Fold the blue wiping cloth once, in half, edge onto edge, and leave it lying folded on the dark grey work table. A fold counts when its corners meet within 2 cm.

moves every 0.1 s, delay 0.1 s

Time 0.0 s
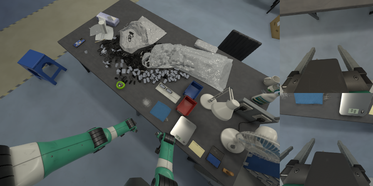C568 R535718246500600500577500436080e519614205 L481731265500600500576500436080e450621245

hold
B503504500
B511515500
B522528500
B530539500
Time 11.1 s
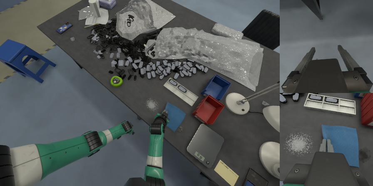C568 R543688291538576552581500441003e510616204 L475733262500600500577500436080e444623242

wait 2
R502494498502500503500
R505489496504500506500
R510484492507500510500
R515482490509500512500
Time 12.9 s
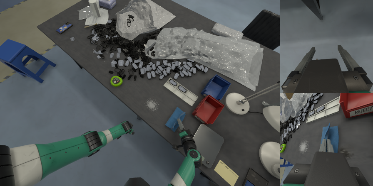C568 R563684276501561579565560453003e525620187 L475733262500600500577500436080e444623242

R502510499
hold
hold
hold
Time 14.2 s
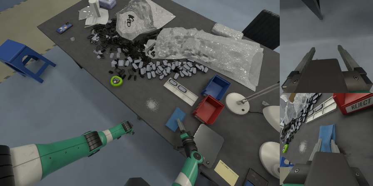C568 R565688275498558581562564455030e529617190 L475733262500600500577500436080e444623242

R517491485500501498500
R523488479500503493500
R525485476499505487500
R524483474499507482500
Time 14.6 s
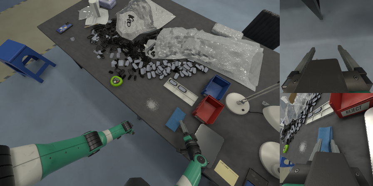C568 R569685271500559581563563455030e529619187 L475733262500600500577500436080e444623242

R522481475500508479500
R518483480501508480500
R513486485501506484500
R508492491501504490500
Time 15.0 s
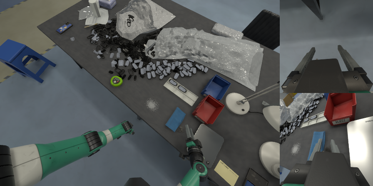C568 R577679263518557580571549449030e520623179 L475733262500600500577500436080e444623242

hold
hold
hold
hold
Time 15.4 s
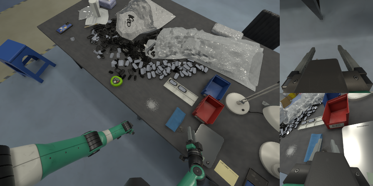C568 R579677261525554580573544447030e517624177 L475733262500600500577500436080e444623242

hold
hold
hold
hold
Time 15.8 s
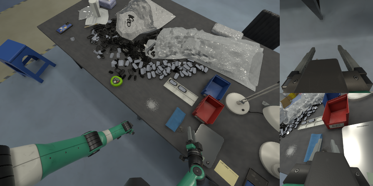C568 R579677261525554580573544447030e517624177 L475733262500600500577500436080e444623242

hold
hold
hold
hold
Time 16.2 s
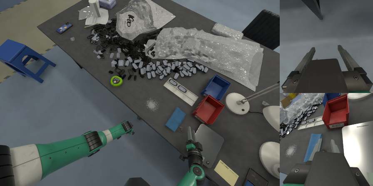C568 R579677261525554580573544447030e517624177 L475733262500600500577500436080e444623242

done
